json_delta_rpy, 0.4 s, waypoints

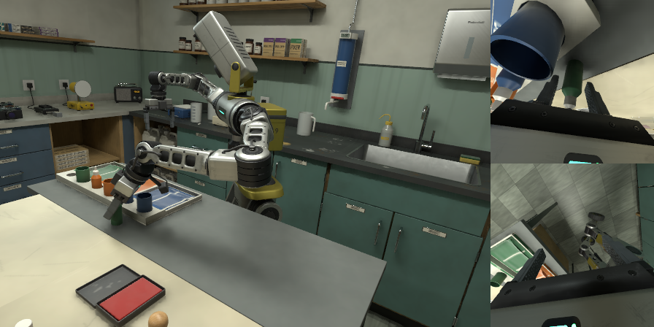R 330 -290 162, -3 8 -100, -91 -41 0, 109. L 482 291 43, 50 -16 -85, 31 95 0, 51. Base. Camera 380 1145 466, -30 -90 -31, -95 29 7

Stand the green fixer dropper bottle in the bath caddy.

{"right": {"position": {"x": -0.1, "y": 0.1, "z": -0.1}}, "left": {"position": {"x": 0.6, "y": 0.3, "z": -3.4}, "rotation": {"roll": 0.0, "pitch": -0.1, "yaw": 0.0}}, "base": {"forward": -0.2, "left": 0.0, "turn_left": 0.0}}
